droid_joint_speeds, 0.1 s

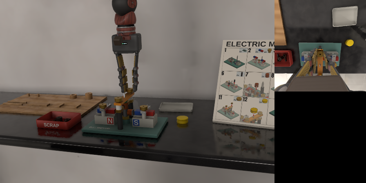R joints 47 35 29 70 0 45 -34, 493 -499 131, 0 0 -100, -23 -97 0, 23. Torso joints 397. Camera -516 -565 376, 97 4 -26, 3 -100 -5

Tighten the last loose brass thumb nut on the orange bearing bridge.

[0.01, -0.02, 0.02, 0.03, 0.03, -0.05, 2.06, 0.85, 0.000]
